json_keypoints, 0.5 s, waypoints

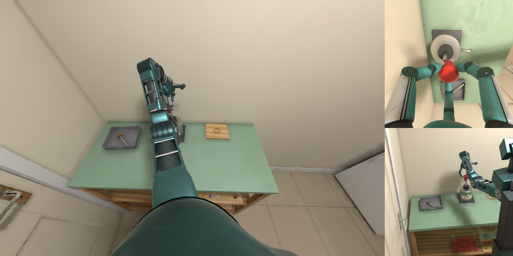R 678 78 258, -1 0 -100, -82 58 1, 35, tips 0 -26 152, 22 13 152, -23 13 151. Base. Camera 108 -7 714, 66 -6 -75, -9 -100 0
{"arm": {"points": [678.7, 77.6, 378.5, 700.4, 61.7, 258.3, 655.3, 93.6, 258.7], "thumb": [0.0, -25.8, 151.6], "index": [21.8, 12.6, 151.9], "middle": [-23.3, 13.4, 151.4]}, "base": [0.0, 0.0, 0.000]}

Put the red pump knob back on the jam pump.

{"arm": {"points": [688.3, 69.3, 383.1, 704.7, 57.3, 263.1, 672.2, 81.3, 263.1], "thumb": [0.0, -7.8, 143.5], "index": [-0.2, -0.4, 139.9], "middle": [-1.2, 0.4, 140.4]}}
